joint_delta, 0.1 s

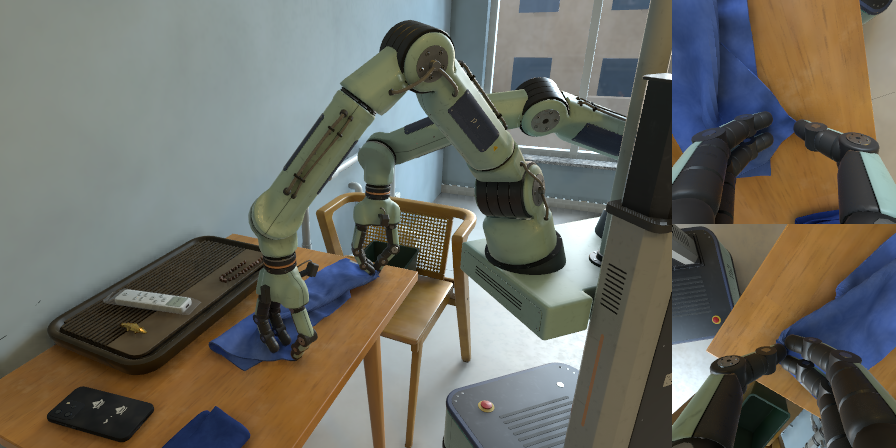R joints -87 81 -29 57 11 77 -41, 227 472 787, -7 8 -99, 21 98 6, 0, tips 0 -8 177, 15 10 177, -15 7 178. L joints 123 19 33 105 -26 46 -67, 5 744 775, 0 0 -100, -87 -49 0, 26, tips 0 24 175, 15 -24 177, -15 -26 177. Torso joints 400. Camera -782 872 1384, 87 -26 -41, -30 -95 -4

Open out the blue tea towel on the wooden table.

R530450537588578412485500t500520489i500485494m500484493 L500500499501499500501496t500498499i500502499m500502499
